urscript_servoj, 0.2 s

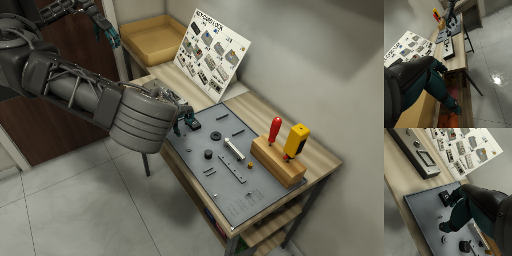R joints 84 64 -125 121 19 -41 65, 441 -242 62, 6 -14 -99, 88 47 -1, 55, tips 15 12 124, 23 82 125, 6 82 125, -10 40 66. L joints -17 44 24 114 82 -89 -59, 374 396 153, 0 0 -100, -42 91 0, 96, tips 15 12 123, 21 -106 124, 4 -106 125, -13 -107 122. Torso joints 418. Base. Camera 93 -871 783, 37 60 -71, 85 -53 -1
servoj([1.4617, 1.1237, -2.1823, 2.1206, 0.3272, -0.7146, 1.1376]) # right
rq_move(109) # right
set_thumb([0.015, 0.012, 0.124]) # right
set_index([0.023, 0.082, 0.125]) # right
set_middle([0.006, 0.082, 0.125]) # right
set_ring([-0.010, 0.040, 0.066]) # right
servoj([-0.2944, 0.7636, 0.4145, 1.9973, 1.4238, -1.5453, -1.0333]) # left
rq_move(0) # left
set_thumb([0.015, 0.012, 0.123]) # left
set_index([0.021, -0.106, 0.124]) # left
set_middle([0.004, -0.106, 0.125]) # left
set_ring([-0.013, -0.107, 0.122]) # left
set_torso([0.418])
set_base([0.000, 0.000, 0.0000])

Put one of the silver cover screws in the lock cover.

servoj([1.4300, 1.1520, -2.1466, 2.1126, 0.3476, -0.6779, 1.0622]) # right
set_thumb([0.015, 0.011, 0.124]) # right
set_index([0.023, 0.081, 0.125]) # right
servoj([-0.2935, 0.7653, 0.4152, 1.9989, 1.4244, -1.5469, -1.0308]) # left
set_torso([0.417])
